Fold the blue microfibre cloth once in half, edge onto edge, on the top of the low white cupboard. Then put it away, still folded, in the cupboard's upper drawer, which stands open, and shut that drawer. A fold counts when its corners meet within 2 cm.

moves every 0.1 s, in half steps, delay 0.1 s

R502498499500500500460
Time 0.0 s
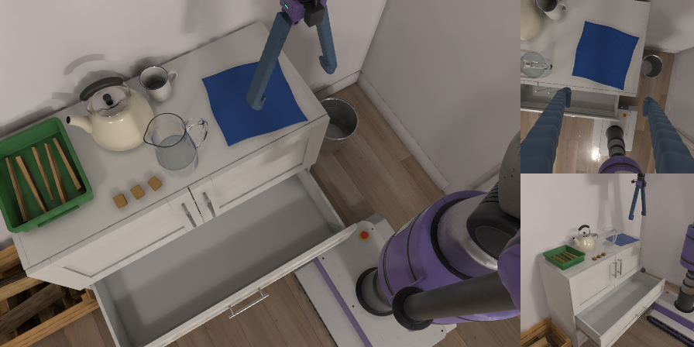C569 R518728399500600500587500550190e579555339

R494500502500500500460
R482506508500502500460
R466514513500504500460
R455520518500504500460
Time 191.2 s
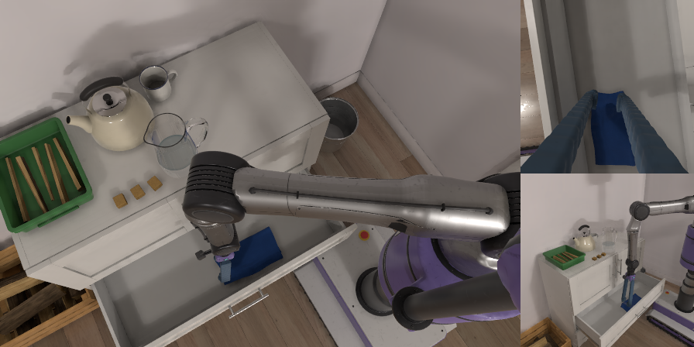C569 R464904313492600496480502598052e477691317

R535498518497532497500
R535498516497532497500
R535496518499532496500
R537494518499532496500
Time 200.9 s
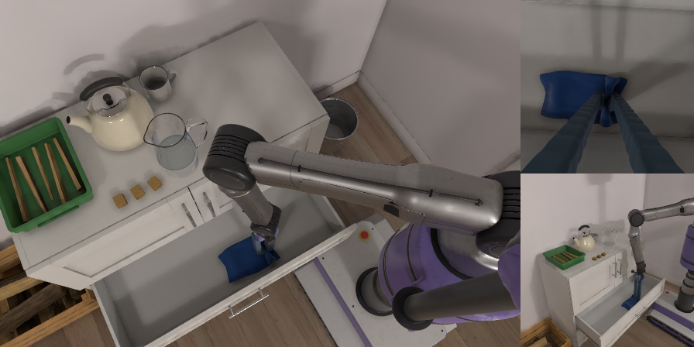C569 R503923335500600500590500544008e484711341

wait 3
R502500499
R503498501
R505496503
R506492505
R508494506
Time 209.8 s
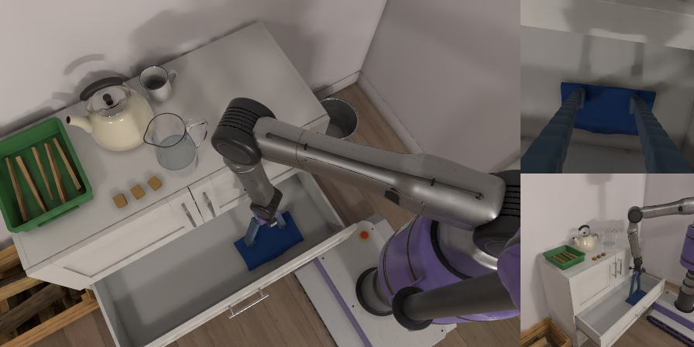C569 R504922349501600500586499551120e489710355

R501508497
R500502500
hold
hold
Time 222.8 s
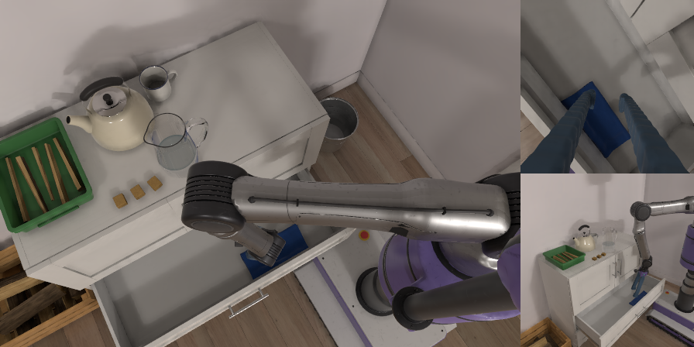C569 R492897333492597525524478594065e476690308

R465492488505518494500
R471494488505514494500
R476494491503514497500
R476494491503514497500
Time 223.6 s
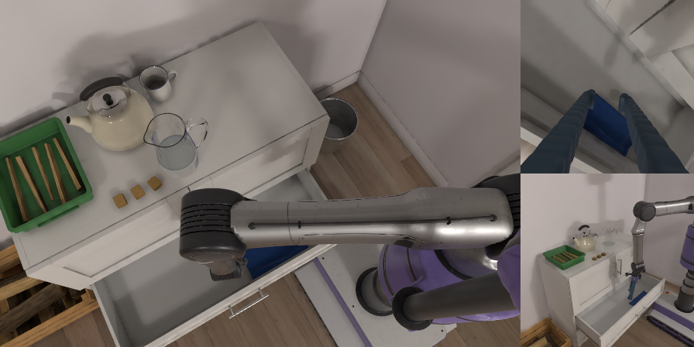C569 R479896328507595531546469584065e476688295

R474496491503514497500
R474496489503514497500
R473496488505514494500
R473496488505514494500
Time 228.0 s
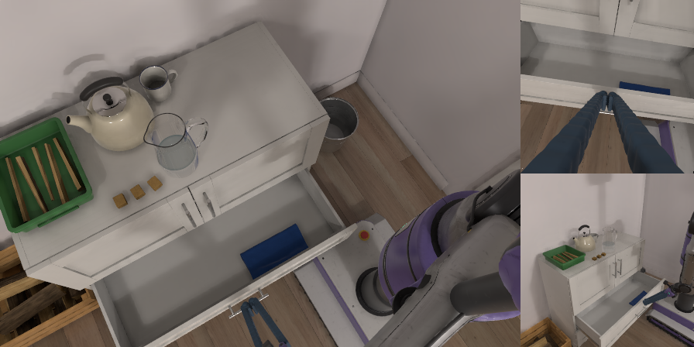C569 R491878272469577556587498550000e513691203

R502534499499500503500
R496532501
R495530506
R492526509
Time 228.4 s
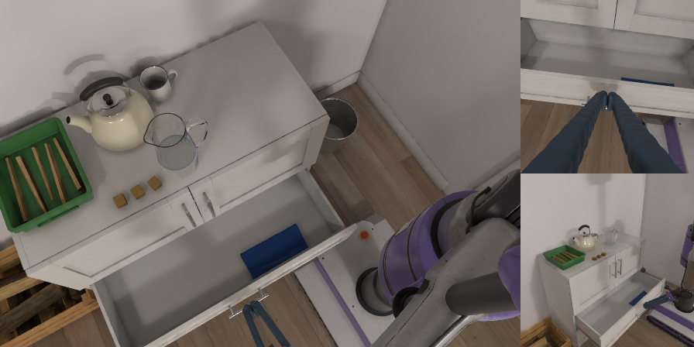C569 R491885272468576557587500549000e514697203

R495524510
R497520509
R494514508
R494510508
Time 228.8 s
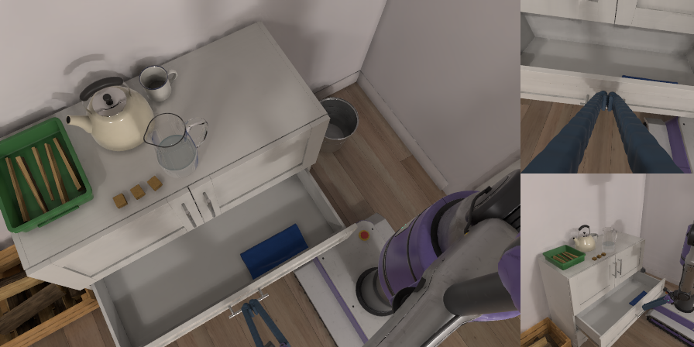C569 R490892274468576556587500549000e512704206

R497506505
hold
hold
hold
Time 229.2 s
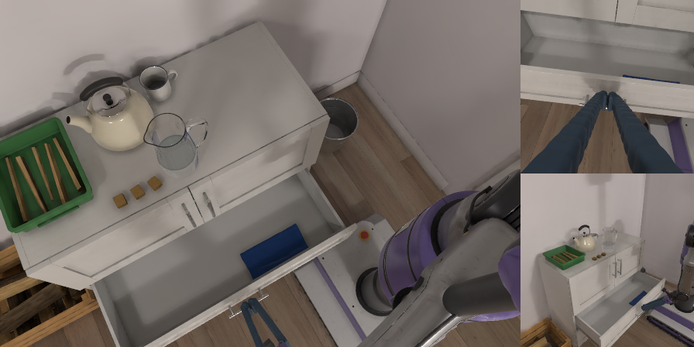C569 R489893275468577556587500549000e512705207

R497496505
R495496510
R493498511
R493496511
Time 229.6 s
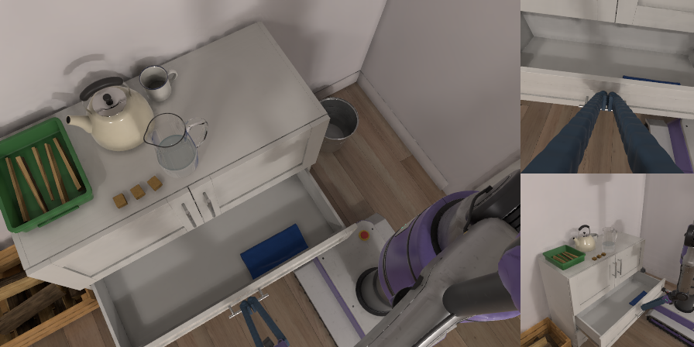C569 R488893277468577556587500549000e511705208

R493496511
R493498513
R492498515
R493496517
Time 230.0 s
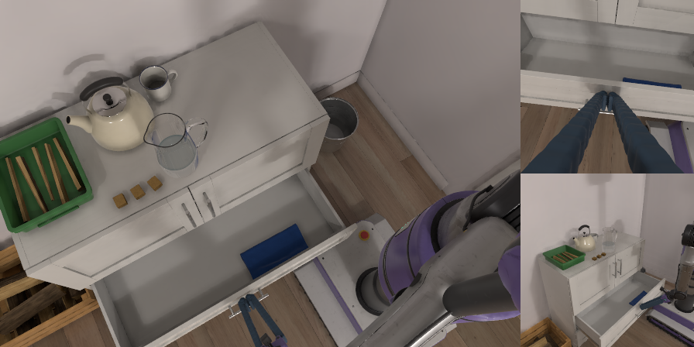C569 R487893279468577556587500549000e508705210

R491496518
R490496520
R487494525
R486494528
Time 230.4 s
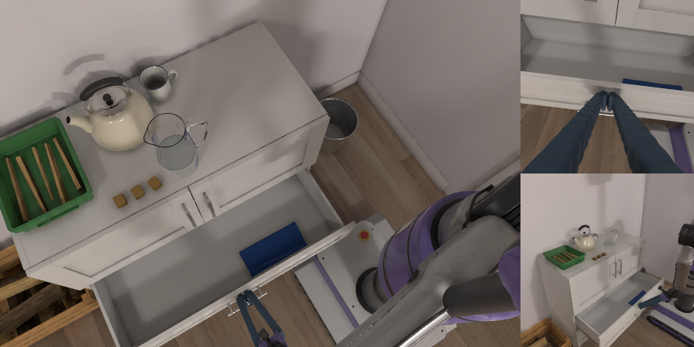C569 R485893282468577555587500550000e506705214

R484496530
R483500533
R480500536
R479500538
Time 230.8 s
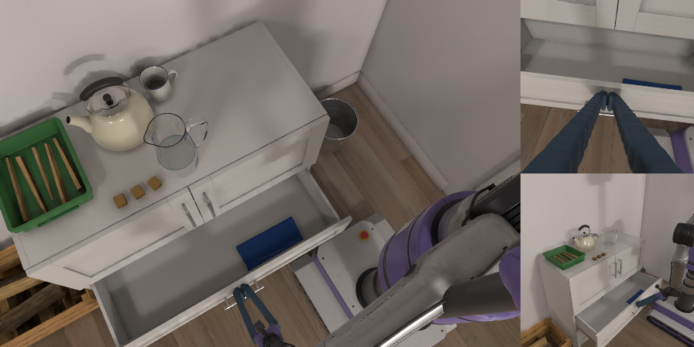C569 R482893288468577555587500550000e502705220

R477500539
R476500537
R476500537
R476498537
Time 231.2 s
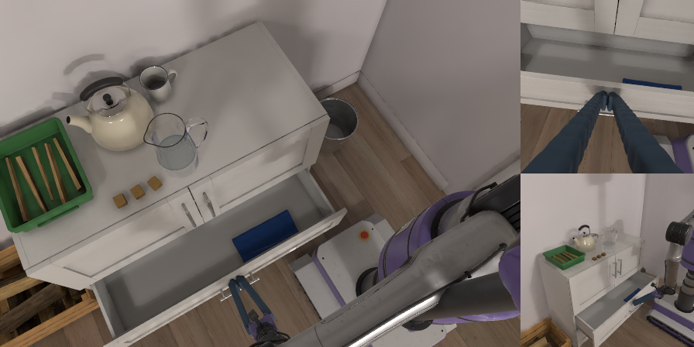C569 R477893297468577556587500550000e495705230

R478496536
R480496536
R480496538
R479496540
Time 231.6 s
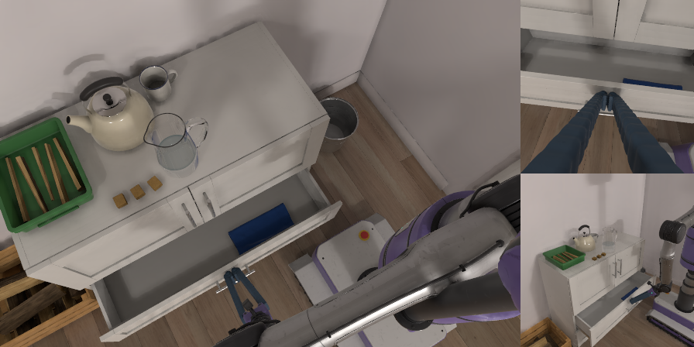C569 R473893303468577555587500550000e492705236

R477498541
R475498541
R477500541
R477500539
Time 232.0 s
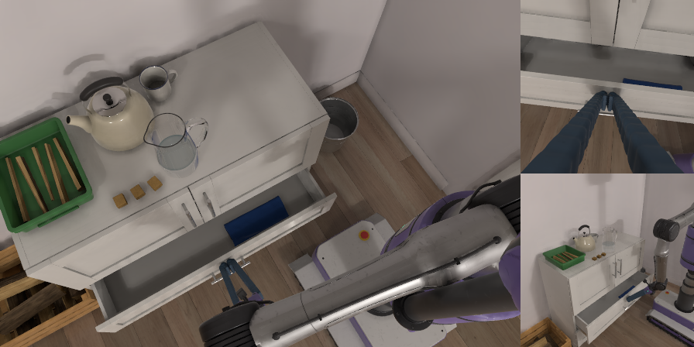C569 R468893313468577556587500550000e487705248

R477498539
R475496539
R473496542
R475496541
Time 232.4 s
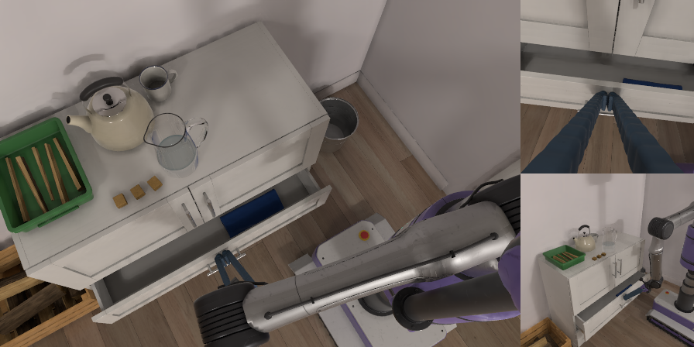C569 R463894321468577555587500550000e483705258

R477494541
R477494539
R479494538
R480494536
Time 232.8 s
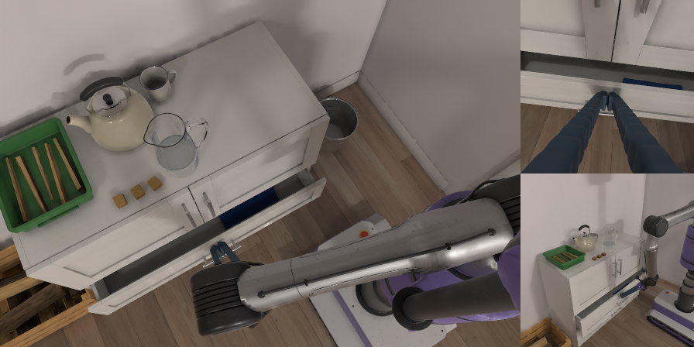C569 R459894328468577555587500550000e481704265

R482494531
R482494529
R484494528
R485492526
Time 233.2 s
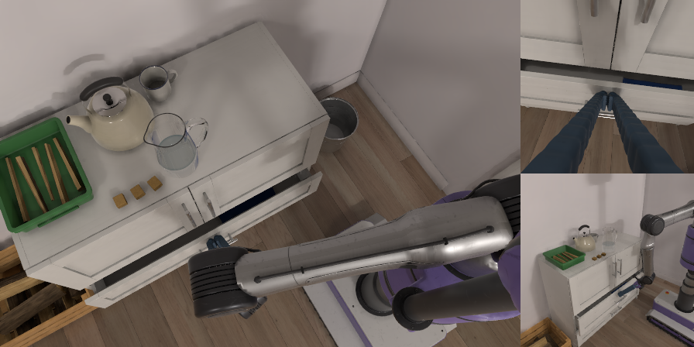C569 R456894334468577555587500550000e479704273

R488492521
R488494516
R490496514
R489496512
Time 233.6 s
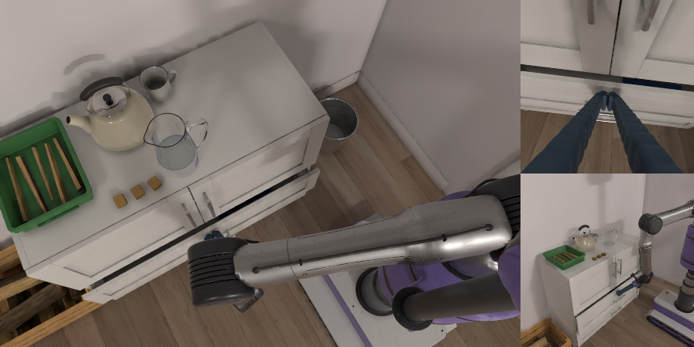C569 R454893337468577555587500550000e479704277

R490496509
R492496507
hold
hold
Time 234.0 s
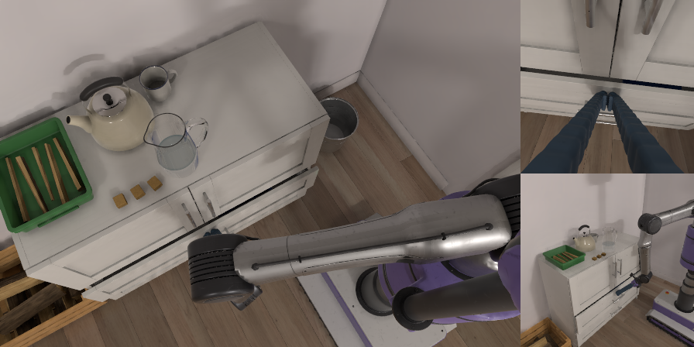C569 R453893339468577556587500549000e478704279

R496496501
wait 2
R494496506
R492496509
R491496511
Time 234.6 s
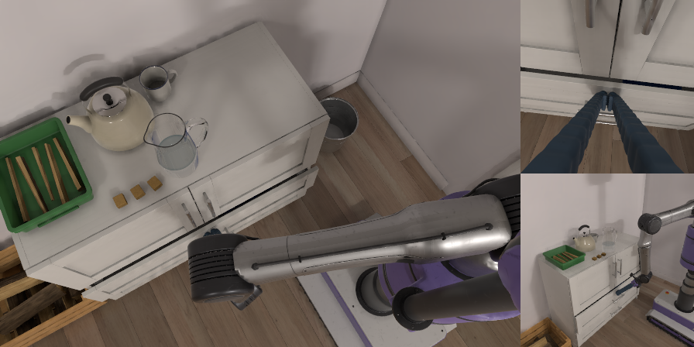C569 R453893339468577556587500549000e478704279

R491496511
R491498511
R492498513
R493498511
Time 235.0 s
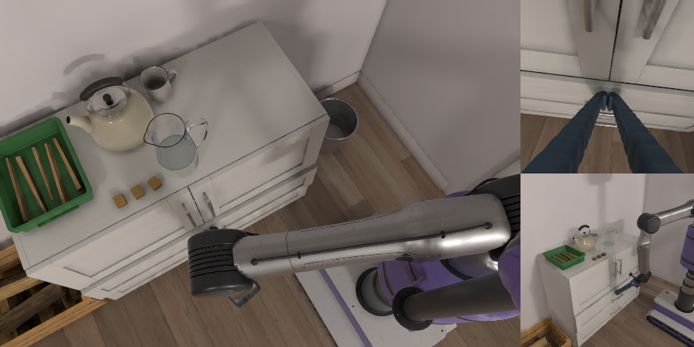C569 R451893342468577556587500550000e478704283

R492496509
R494494506
R495494506
R497496505
